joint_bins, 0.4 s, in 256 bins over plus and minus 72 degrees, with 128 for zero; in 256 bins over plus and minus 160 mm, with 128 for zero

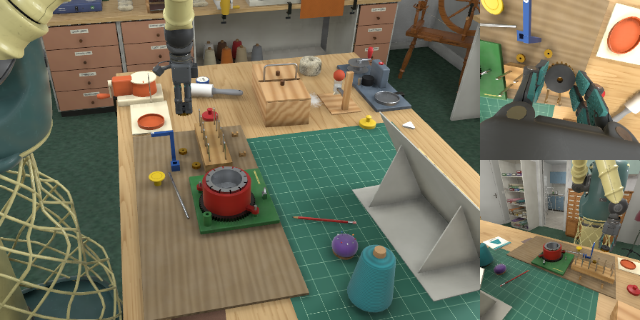R joints 129 1 33 119 -61 -29 96, 568 32 171, 0 0 -100, 27 96 0, 51. Torso joints 845. Base. Camera 218 -1276 919, 31 75 -58, 92 -38 0

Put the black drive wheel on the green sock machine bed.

127 137 128 131 120 124 104 86 128 128 128 128
